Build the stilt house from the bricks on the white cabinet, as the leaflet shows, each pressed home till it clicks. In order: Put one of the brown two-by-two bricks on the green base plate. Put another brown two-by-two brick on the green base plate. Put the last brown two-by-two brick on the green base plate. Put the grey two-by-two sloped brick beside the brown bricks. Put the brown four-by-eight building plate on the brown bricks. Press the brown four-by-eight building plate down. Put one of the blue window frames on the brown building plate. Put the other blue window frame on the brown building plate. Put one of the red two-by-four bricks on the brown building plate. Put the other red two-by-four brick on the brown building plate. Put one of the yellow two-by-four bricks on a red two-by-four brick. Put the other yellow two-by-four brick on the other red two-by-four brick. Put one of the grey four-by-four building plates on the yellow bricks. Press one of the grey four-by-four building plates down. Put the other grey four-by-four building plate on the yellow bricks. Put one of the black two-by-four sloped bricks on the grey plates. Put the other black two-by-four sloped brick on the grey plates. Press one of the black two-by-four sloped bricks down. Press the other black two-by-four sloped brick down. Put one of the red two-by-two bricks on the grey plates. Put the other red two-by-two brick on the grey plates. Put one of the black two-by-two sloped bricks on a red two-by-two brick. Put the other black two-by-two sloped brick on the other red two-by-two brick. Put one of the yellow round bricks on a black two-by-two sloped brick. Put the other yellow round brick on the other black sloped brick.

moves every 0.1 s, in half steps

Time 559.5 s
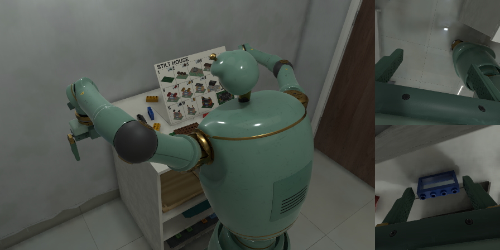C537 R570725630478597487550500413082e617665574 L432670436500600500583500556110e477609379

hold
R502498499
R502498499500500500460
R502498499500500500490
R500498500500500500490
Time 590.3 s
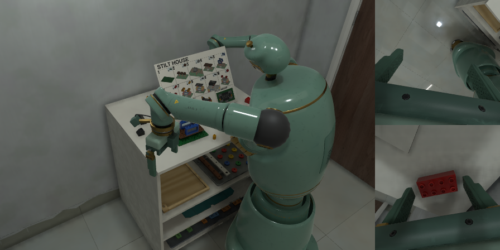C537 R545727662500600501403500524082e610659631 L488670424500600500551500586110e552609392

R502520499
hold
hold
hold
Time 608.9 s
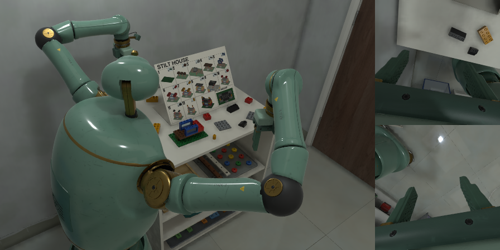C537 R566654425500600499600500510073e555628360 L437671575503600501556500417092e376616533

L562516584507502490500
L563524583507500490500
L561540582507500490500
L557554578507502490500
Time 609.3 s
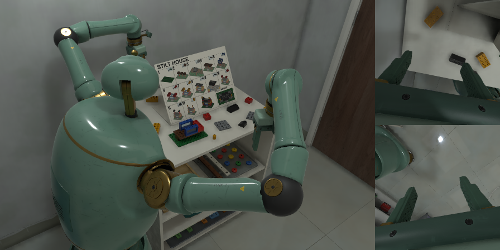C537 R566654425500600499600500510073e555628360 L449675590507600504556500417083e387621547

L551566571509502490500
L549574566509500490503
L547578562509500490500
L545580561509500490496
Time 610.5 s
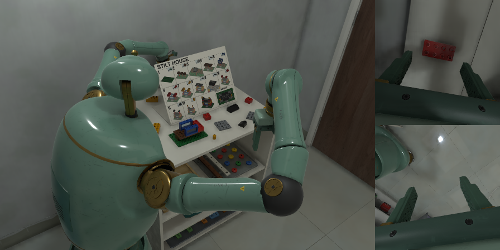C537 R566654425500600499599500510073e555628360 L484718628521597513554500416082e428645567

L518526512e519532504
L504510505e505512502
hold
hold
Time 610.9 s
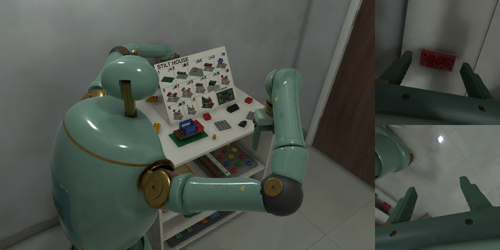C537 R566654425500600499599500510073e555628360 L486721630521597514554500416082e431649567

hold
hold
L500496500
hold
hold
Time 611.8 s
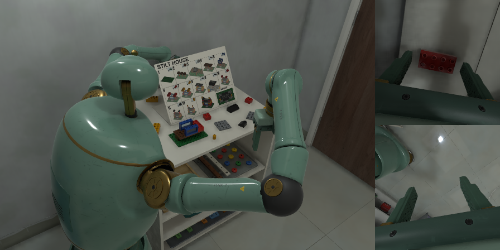C537 R566654425500600499600500510073e555628360 L486725630521597514554500416082e431651567

L500518500
L499506498
hold
hold
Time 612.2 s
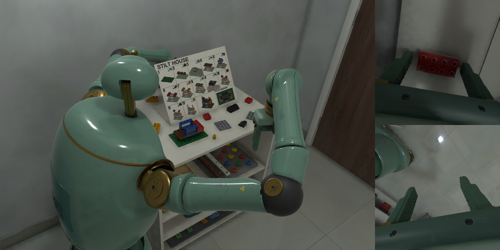C537 R566654425500600499600500510073e555628360 L486728630521597514554500416082e432652568

L500498500500500500460
L500498500500500500460
L499498498500500500460
L499500498500500500490
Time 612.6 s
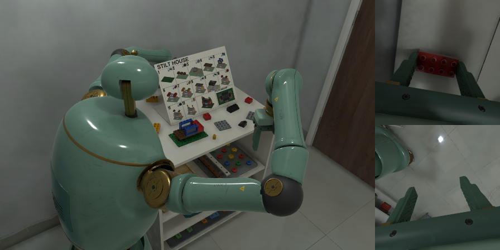C537 R566654425500600499600500510073e555628360 L486728630521597514554500416063e432652568

L500500500500500500490
L500500500500500500490
hold
hold
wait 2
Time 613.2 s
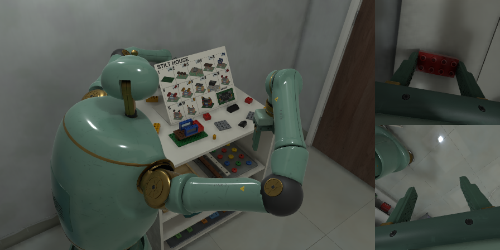C537 R566654425500600499600500510073e555628360 L487728630521597514554500416063e432652568

L497460499
L497420499
L499390498
L498388496
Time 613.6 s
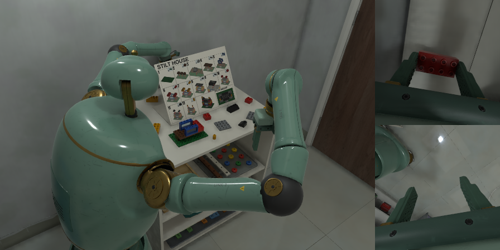C537 R566654425500600499600500510073e555628360 L486715630521597514554500416063e430646567

L499386498e490464491
L500384500e499474492
L500384500e509476490
L501384497e519474489
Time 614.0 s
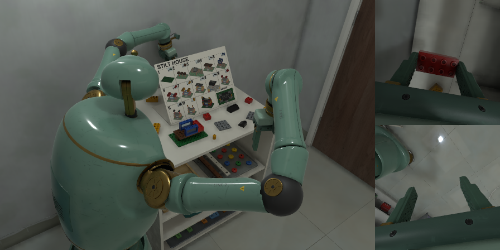C537 R566654425500600499600500510073e555628360 L486691630522597514554500416063e429639565

L502388484e508476488
L500394465
L499410439499502498500
L501426414498502495500
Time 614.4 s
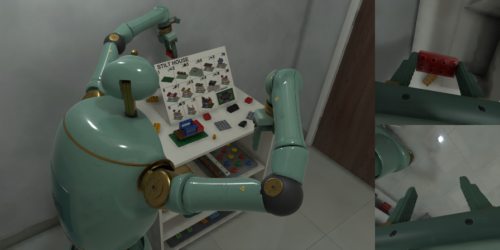C537 R566654425500600499600500510073e555628360 L487670623522597514554500416063e427632562

L503444398497502493500
L504458391496502491500
L504468386496504491500
L505476384497504493500e445498489
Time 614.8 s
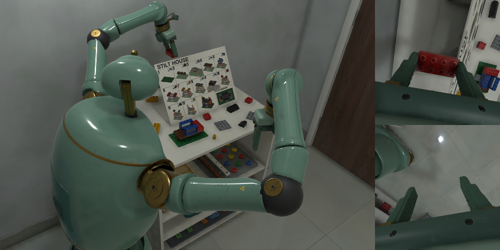C537 R566654425500600499600500510073e555628360 L487660601528595513553497415063e411627559

L505490384495504494500e453506493
L506508386495502494500e459512496
L506528390494502492500
L507542392496504491500
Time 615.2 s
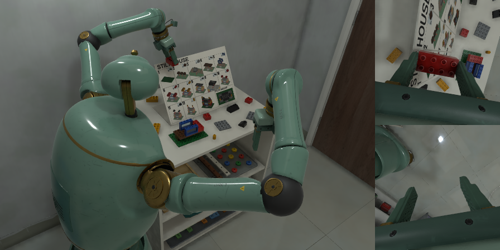C537 R566654425500600499599500510073e555628360 L489661578533594512551493415063e402629559

L505550393497504493500
L504554395495504494500
L503562403495504494500
L501574414497502493500
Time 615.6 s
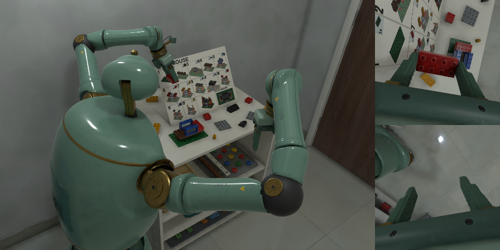C537 R566654425500600499600500510073e555628360 L490672557538592509549489413063e398633559

L500586436498502495500
L502588460
L500560480
hold
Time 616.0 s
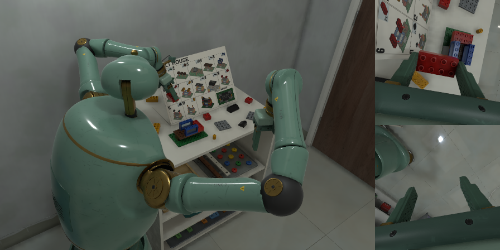C537 R566654425500600499599500510073e555628360 L490688548540591508548487413063e397638561

L498502496
hold
hold
B498493500
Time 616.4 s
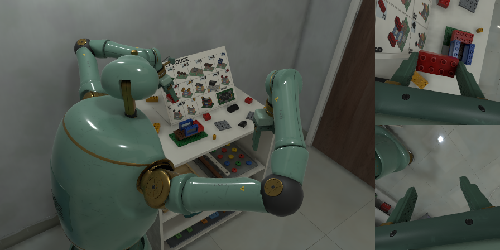C537 R566654425500600499599500510073e555628360 L490689548540591508548487413063e397638561

B494480500
B490468500
B488460500
B488459500
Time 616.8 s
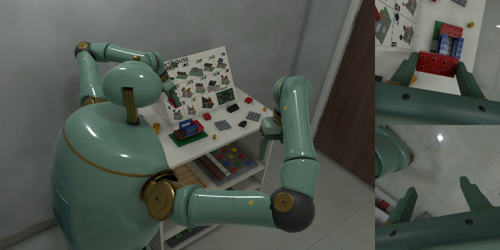C537 R569654415500600499600500510073e558628348 L493689538540591508548487413063e401638549

B489462500
B492472500
B496485500
hold
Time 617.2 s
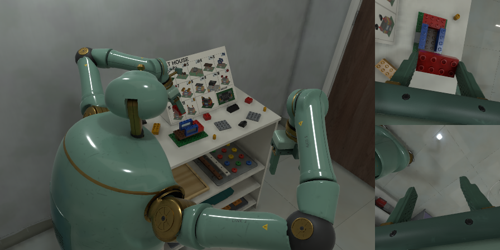C537 R574654401500600500600500510073e562628337 L498688524540591509548487413063e405638537

hold
hold
hold
L497522499
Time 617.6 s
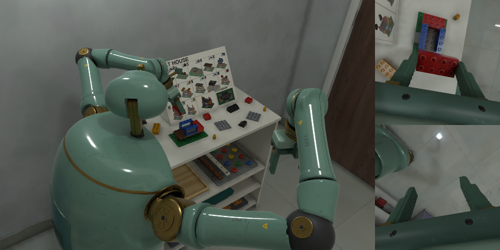C537 R574654401500600499600500510073e562628337 L498689524540591508548487413063e405638537

L496546502
L494558501500498500500
L496558500
L496552500
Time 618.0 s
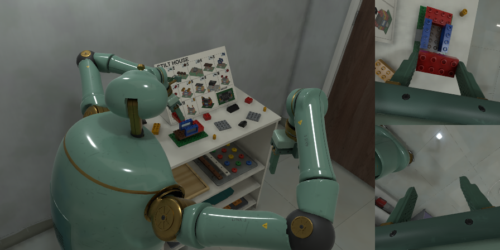C537 R574654402500600499600500510073e562628337 L497700525540591508549487414063e405642539

L497542499
L498524501
hold
hold
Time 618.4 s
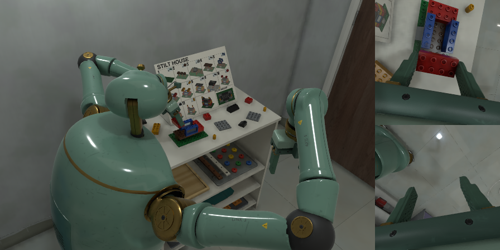C537 R574654402500600499600500510073e562628337 L497706525540591508549487414063e406644539

L499498498
L499502498
L498514501500498500500
L496530502
L496536502
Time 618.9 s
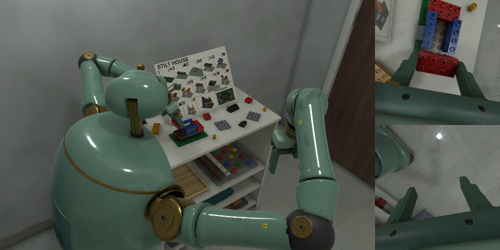C537 R574654402500600499600500510073e562628337 L497708525540591509549487414063e406645540

L498536501e502516505
L501532497e507512506
L503526497e515506504
L503516497
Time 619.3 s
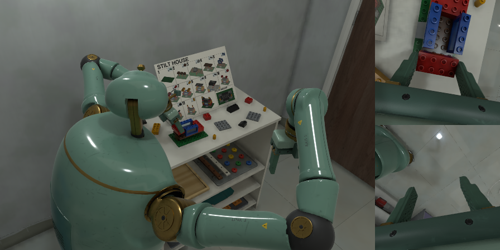C537 R574654402500600499600500510073e562628337 L497716525540591509549487414063e408647541

L502510499
hold
L500502500
L503500501
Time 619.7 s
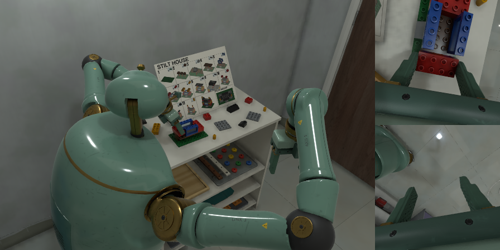C537 R574654402500600499600500510073e562628337 L497717525540591509549487414063e409647541

L506500499
L508500499
L506500495
L506502495502500504500
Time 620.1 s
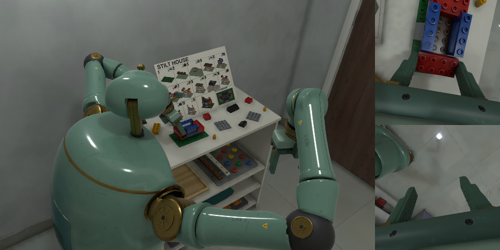C537 R574654402500600499600500510073e562628337 L499718525540591509549487414063e411645541

L505504496504500509500
L505506498505500517500
L504508498505500522500
L502512499504500520500
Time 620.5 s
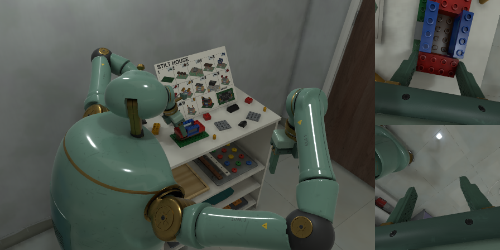C537 R574654402500600499600500510073e562628337 L500719524530595512551495414063e421639541

L501516497503500516500
L499522498
L500526500
L498522501498500501500
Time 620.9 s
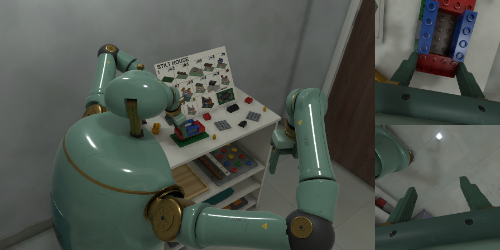C537 R574654401500600499599500510073e562628337 L500720524523596515551501414063e427636541

L497518499
L497506499
L497496499
L499494498
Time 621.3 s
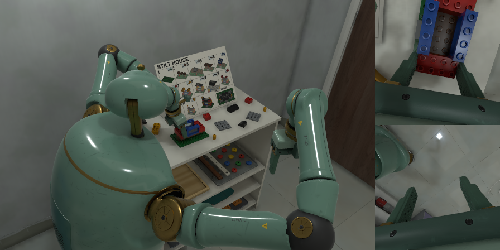C537 R574654402500600499600500510073e562628337 L500721524523596515551501414063e427635541

L499494498
L500496500500500500500
hold
hold
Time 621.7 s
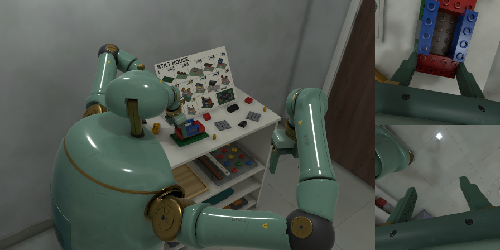C537 R574654402500600499600500510073e562628337 L500720524522597514551501414063e427635541

L499498498500500500514
L499498498500500500510e497508503
Le497510503
hold
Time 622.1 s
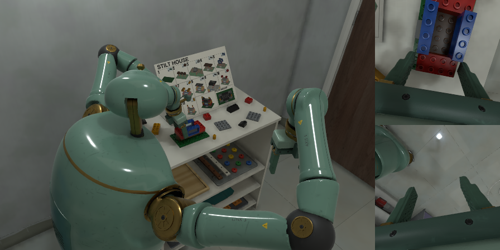C537 R574654402500600499600500510073e562628337 L500720524522597514551501414073e427636541

L498500501
hold
hold
hold
hold
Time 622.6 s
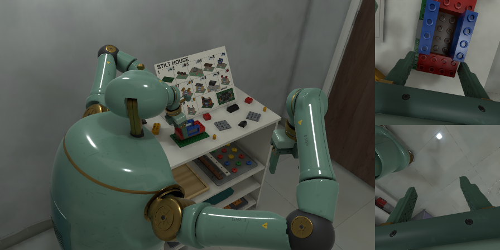C537 R574654402500600499600500510073e562628337 L500720524522597514551501414073e427636541

L500462500
L497422499
L492398501
L479400507500496500509
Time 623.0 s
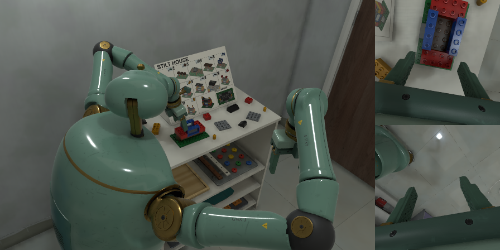C537 R574654402500600499600500510073e562628337 L499707524522597514551501414073e422630538

L455410518497484503500e437488482
L433428526496472506500
L419450538494464507500
L413470550493462510500
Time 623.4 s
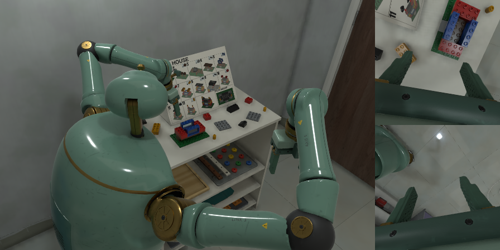C537 R574654402500600499600500510073e562628337 L489693529519597515562500421082e407631535

L415490560493462510500
L418506567492464508500e443574499
L422518572492464508500e451594504
L425524573492462508500e466618507
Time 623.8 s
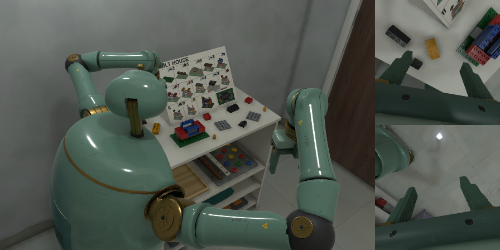C537 R574654402500600499600500510073e562628337 L471692543510599512582499443082e394646535

L428526574492462508500
L430528575494464507500
L430528575494464505500e491584491
L426528575492462506500e485544485
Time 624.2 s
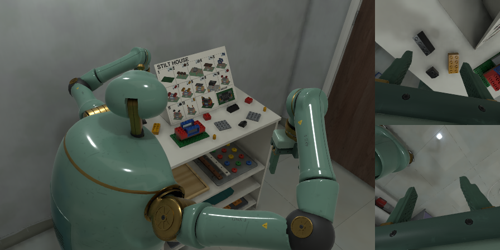C537 R574654402500600499600500510073e562628337 L457698559504600508594499466082e391672535

L426526575492462506500e485524487
L429524576493464503500e491520491
L433528576493464503500e498516496
L443528578493466503500e505506502
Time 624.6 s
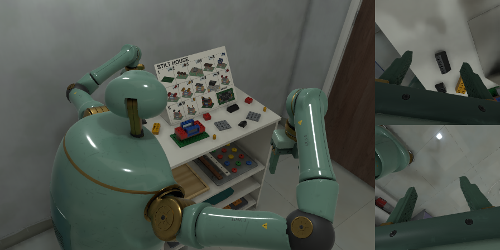C537 R574654402500600499600500510073e562628337 L442703574501600501600499491082e389676533

L468528571496478502500e518498512
L496526565e529486520
L512524561503498501500e534484522
L524522555503498501500e550508524
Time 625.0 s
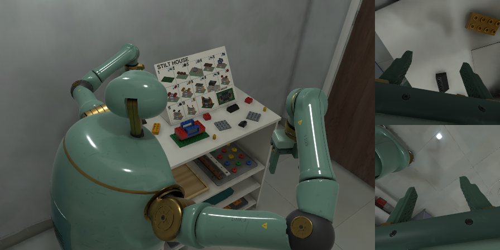C537 R574654402500600499600500510073e562628337 L440709588500600499600500501082e394674536

L540520546e565530524
L553520540
L560524541
L571530547
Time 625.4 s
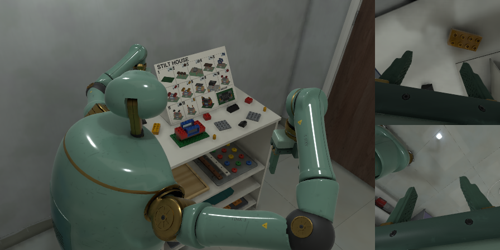C537 R574654402500600499600500510073e562628337 L449714597500600499600500502082e410680541

L567536542
L548538529
L524530515
L510514507
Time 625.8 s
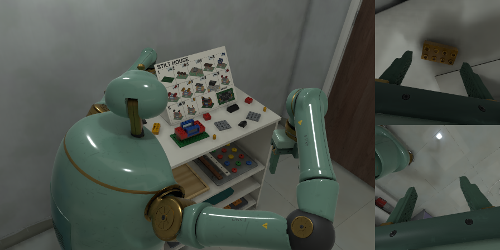C537 R574654402500600499600500510073e562628337 L459721604500600499600500502082e426684542

hold
hold
L500502500
L500522500
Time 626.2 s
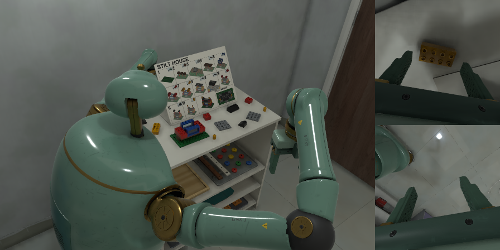C537 R574654402500600499600500510073e562628337 L460722604500600500600500502082e426684542

L501540502
L499538503
L498522501
hold
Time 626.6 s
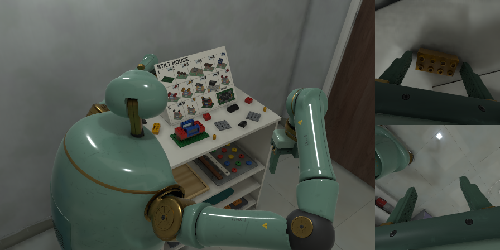C537 R574654402500600499600500510073e562628337 L460729604500600499600500502082e427687542

hold
L500498500
L500498500500500500460
L500498500500500500460
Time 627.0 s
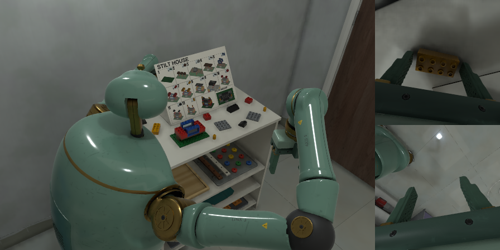C537 R574654402500600499600500510073e562628337 L460729604500600500600500502064e427687542

L499498498500500500460
L499500498500500500490
L500498500500500500490
L500498500500500500490
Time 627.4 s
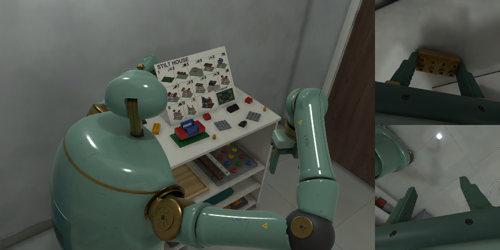C537 R574654402500600499600500510073e562628337 L460729604500600500600500502063e427687542

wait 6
L497500499
hold
hold
L499498498
